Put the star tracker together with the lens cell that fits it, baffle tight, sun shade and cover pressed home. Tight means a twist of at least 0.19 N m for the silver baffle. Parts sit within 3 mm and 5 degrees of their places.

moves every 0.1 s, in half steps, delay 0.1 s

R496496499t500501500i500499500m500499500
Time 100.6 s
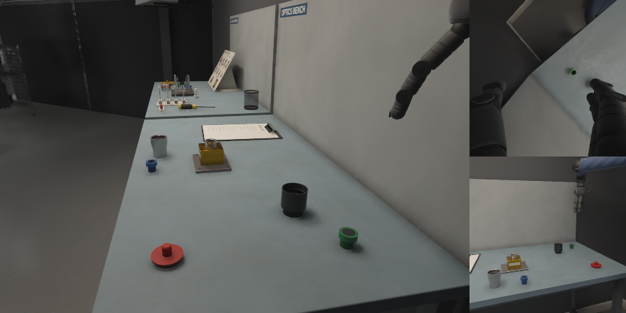C522 R585526357500600500415500553153t500408677i515590678m485590678e492445292

R489500502t500509500i500491500m500491500e502500502
R477504506t500512500i500488500m500488500e490492498
R455514515500498500500t500511499i500489499m500489499e489494480
R431530523500496500500t500508499i500490499m500490499e499506459
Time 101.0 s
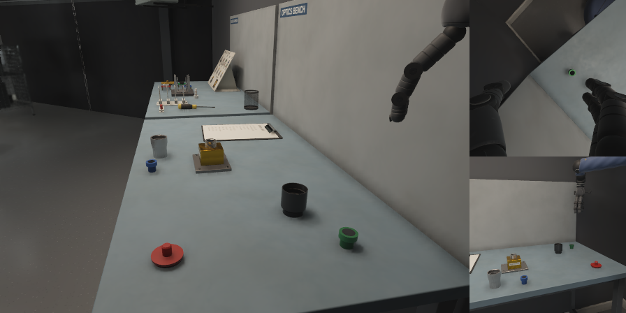C522 R582527359499600500415500553139t500418677i515580679m485580679e491443292

R418544529500484500500t500507500i500489500m500489500
R414556532502468500500t500506500i500488500m500488500
R411564534502458500500t500506500i500488500m500488500e521526449
R412568532502454500500t500507500i500488500m500488500e530532454
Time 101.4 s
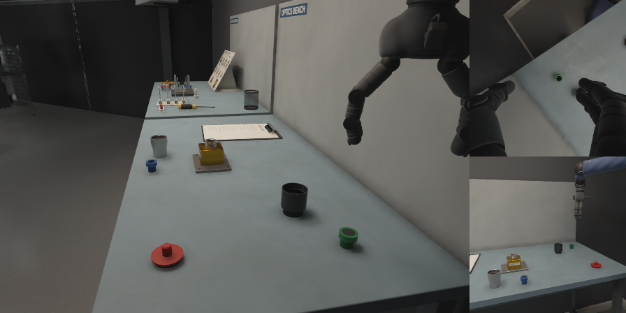C522 R564539365500600499408500538117t500427677i515566678m485566678e489444282

R414568532502454500500t500508500i500488500m500488500e528530466
R416568531502456502500t500508500i500488500m500488500
R412568532502456502500t500509500i500488500m500488500
R411566534502454500500t500509500i500488500m500488500e533532487
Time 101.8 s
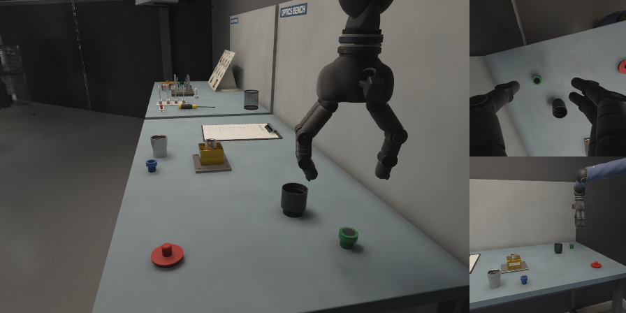C522 R543557373500600499400500500090t500438677i515550678m485550678e494450274

R414556532502458500500t500510500i500488500m500488500e534532493
R416548529502462502500t500510500i500495500m500495500e532530501
R431534523502468502500t500510500i500495500m500495500e538538500
R453518516502478502500t500512500e537536498
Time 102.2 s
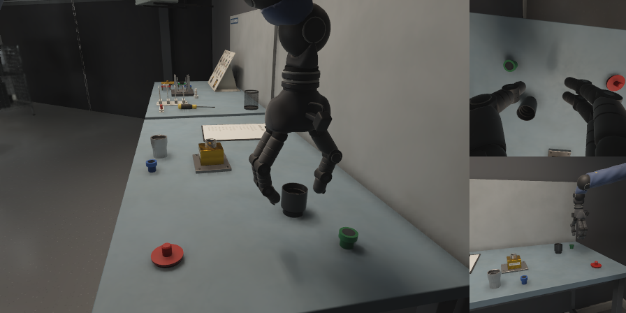C522 R527567379501600499404501474070t500448677i515541678m485541678e499454274

R474506508502490502500t500507500i500499500m500499500e520520499
Rt500508499i500492499m500492499e510510500
R496498501t500503500i500499500m500499500
R498498500500500500500t500508499i500495499m500495499
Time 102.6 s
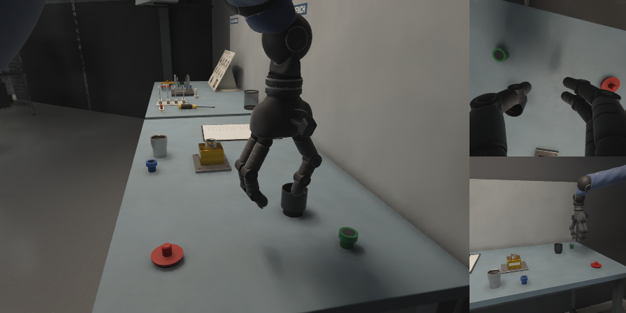C522 R523569381500600500406500467055t500459676i515536678m485536678e503458274

Rt500502500i500502500m500502500
B500504503
B502513511
B503526522
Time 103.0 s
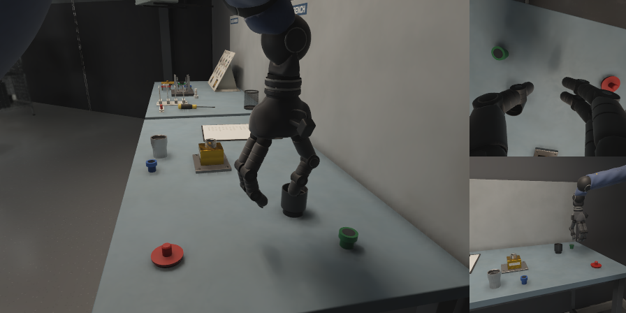C522 R520569385500600501406500465053t500462676i515537678m485537678e501458278

B504538532
B504548540
B505555545
B505560550
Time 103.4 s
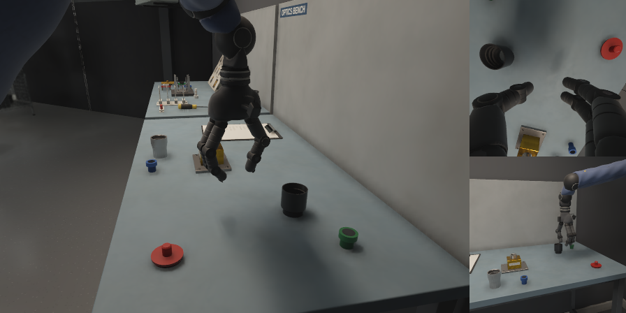C522 R499569412500600500410500456053t500462676i515537678m485537678e493457299

B505562552
B505560550
B505555545
B504548540
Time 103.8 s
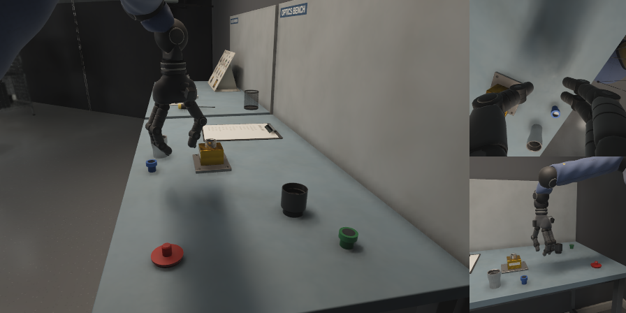C522 R461569449501600500418500443053t500462676i515537678m485537678e473458336

B504538532
B503525521
B501512510
hold
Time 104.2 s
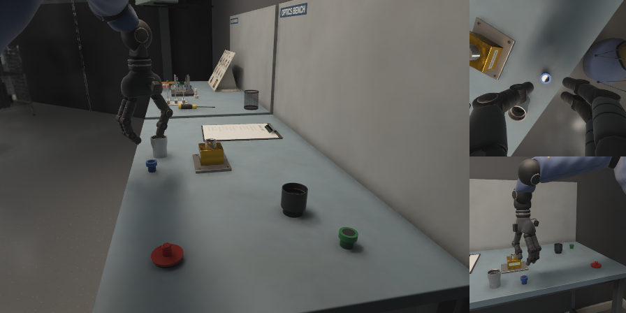C522 R439569467501600500423500437053t500462676i515537678m485537678e458458358

hold
hold
hold
R496504501t500504500i500496500m500496500
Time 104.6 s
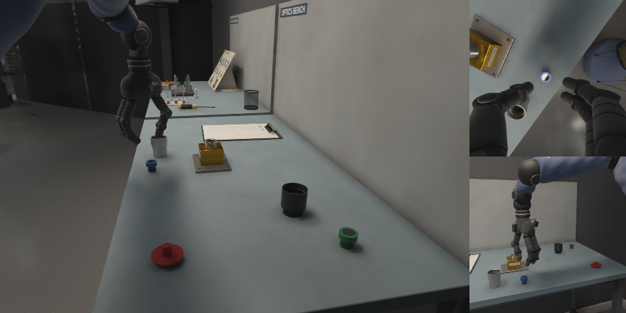C522 R439569467500600500423500437053t500462676i515537678m485537678e457458359

R502514502
R505530505t500504500i500496500m500496500
R503542507t500503500
R501548506t500511498i500492499m500492499
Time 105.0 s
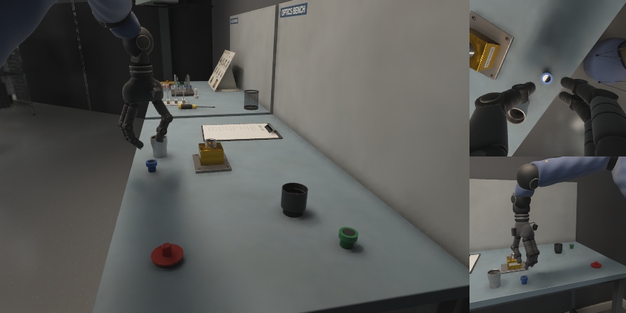C522 R440574468500600500423500437045t500466676i515533678m485533678e458459361

R499548504t500503500i500498500m500498500
R500548500t500510498i500492499m500492499
R498546498t500495501i500503501m500503501
R498534498
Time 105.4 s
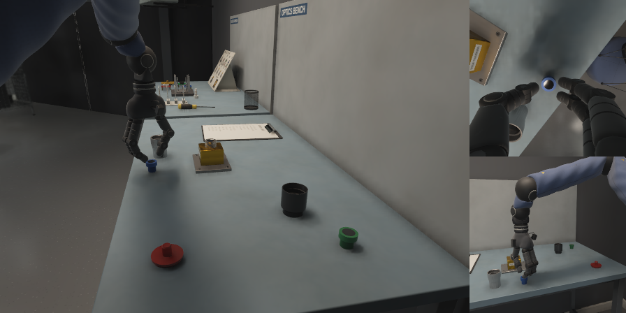C522 R440586468500600500423500437031t500474675i515527677m485527677e462464365

R498518498
R498506500
hold
hold
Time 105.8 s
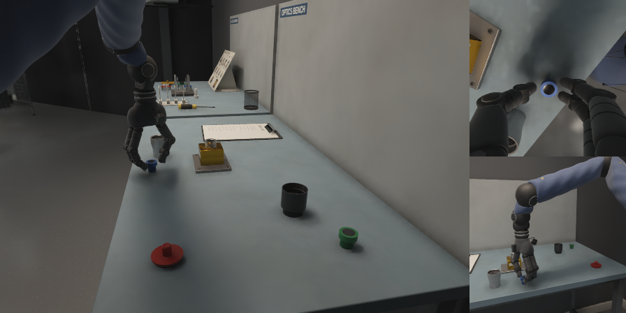C522 R440590468500600500423500437042t500467676i515531678m485531678e463466367

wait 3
R494496499
R494494499
hold
hold
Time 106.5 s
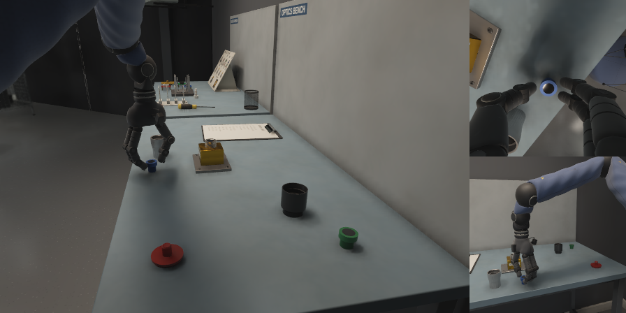C522 R440590469500600500423500437042t500467676i515531678m485531678e463466367

Ri500499500m500499500
Rt500504500i500495500m500495500
hold
Rt500504500i500495500m500495500
Rt500504500i500495500m500495500
Rt500504500i500495500m500495500
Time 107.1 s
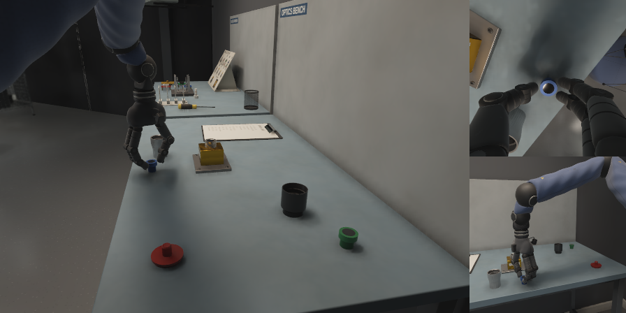C522 R440590469500600500423500437034t500471676i515527678m485527678e463466367

Rt500504500i500495500m500495500
Rt500504500i500495500m500495500
Rt500499500i500500499m500495500
Rt500501500i500498500m500499500
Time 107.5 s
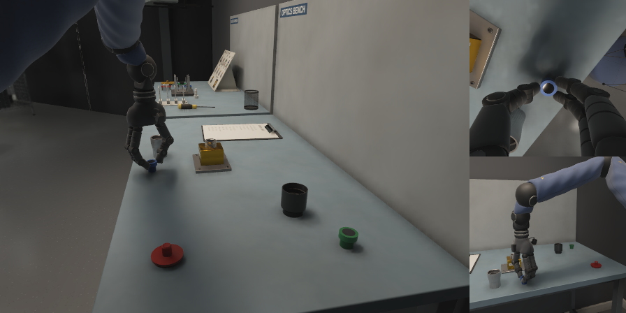C522 R440590469500600500423500437025t500475677i515523679m485521678e463466367

Rt500506498i500495498m500496498
Rt500512496i500491497m500494497
Rt500510497
R496488497i500492498
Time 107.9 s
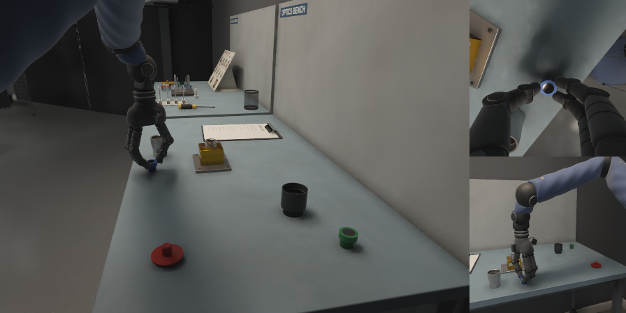C522 R440590469500600500423500437023t500476676i515522678m485520678e463466367

R496476497t500509497
R506454501500492500500t500510497m500494498
R519430507500480500500
R540422515500470500500i500491497
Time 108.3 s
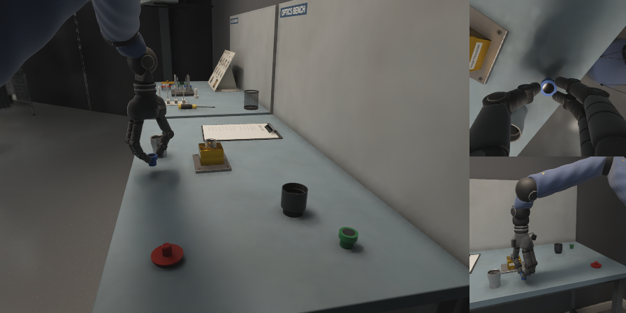C522 R442581469500600500427500431023t500476676i515522678m485520677e460462364

R563430523500466498500t500511497i500490497m500492498
R580444530498464498500t500512495i500489496m500491497
R590456531498462500500t500513495
R594460534500462498500e501504533
